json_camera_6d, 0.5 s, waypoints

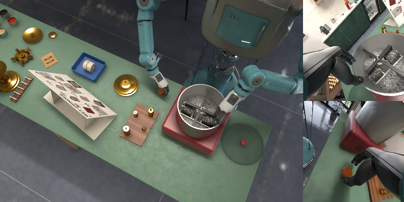R 58 -72 1463, 1 41 91, 60 73 -33, 55, tips 15 12 125, 21 82 126, 4 82 125. L 313 41 1132, -1 36 93, 63 -73 28, 56, tips 15 -11 124, 21 -82 125, 4 -82 125. Base. Camera 1360, -2 -40 -92
{"right": {"position": [0.058, -0.072, 1.463], "rotation": [0.798, -0.555, 0.236, 0.602, 0.726, -0.332], "gripper": 0.055, "thumb": [0.015, 0.012, 0.125], "index": [0.021, 0.082, 0.126], "middle": [0.004, 0.082, 0.125]}, "left": {"position": [0.313, 0.041, 1.132], "rotation": [-0.780, -0.587, 0.218, 0.626, -0.728, 0.281], "gripper": 0.056, "thumb": [0.015, -0.011, 0.124], "index": [0.021, -0.082, 0.125], "middle": [0.004, -0.082, 0.125]}, "base": [0.000, 0.000, 0.000]}

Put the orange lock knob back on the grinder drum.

{"right": {"position": [0.058, -0.064, 1.479], "rotation": [0.798, -0.554, 0.236, 0.602, 0.726, -0.332], "gripper": 0.055, "thumb": [0.015, 0.012, 0.125], "index": [0.021, 0.082, 0.126], "middle": [0.004, 0.083, 0.125]}, "left": {"position": [0.428, 0.098, 1.117], "rotation": [-0.355, -0.851, 0.386, 0.935, -0.332, 0.128], "gripper": 0.055, "thumb": [0.015, -0.012, 0.124], "index": [0.021, -0.082, 0.125], "middle": [0.004, -0.082, 0.125]}, "base": [0.000, 0.000, 0.000]}
